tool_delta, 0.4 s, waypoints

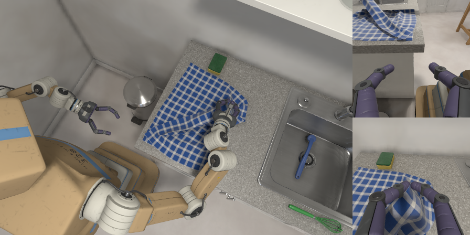R 237 913 344, 38 50 78, 90 0 -43, 0, tips 0 -10 145, 0 7 145. L -270 1005 273, 81 47 -35, -40 0 -92, 66, tips 0 42 146, 0 -41 147. Camera 1956, 1 96 29, 100 -1 0

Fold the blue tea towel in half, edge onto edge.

R523469518501500500500t500507497i500491496 L500500500500500500501t500501501i500500500
